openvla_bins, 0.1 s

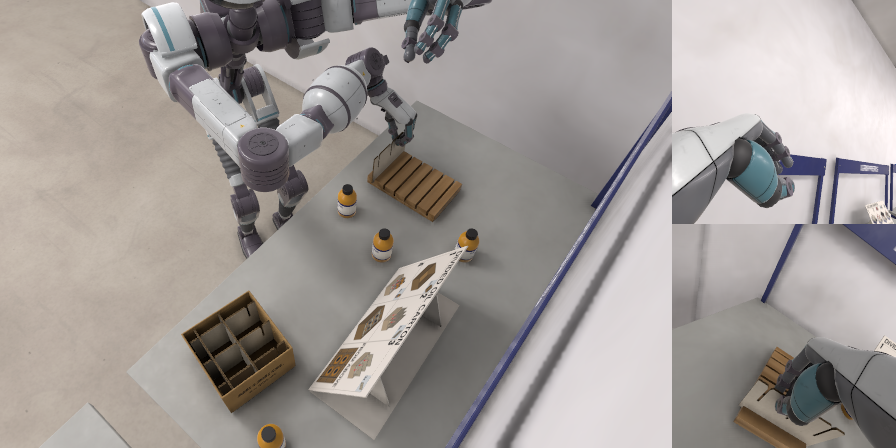R 192 -268 1508, 4 59 81, 78 48 -39, 0, tips 22 48 153, 33 67 155, 9 67 154. L 152 -319 900, -36 92 -14, -59 -11 80, 16, tips 21 -40 153, 34 -76 154, 9 -76 155. Base. Camera 1213, 1 -57 -82

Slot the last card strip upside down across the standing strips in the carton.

128 121 118 128 128 128 0 128 128 128 128 128 128 128 128 128 128 128 128 128 128 128 34 128 128 128 128 128 128 128 128 128 128 128 128
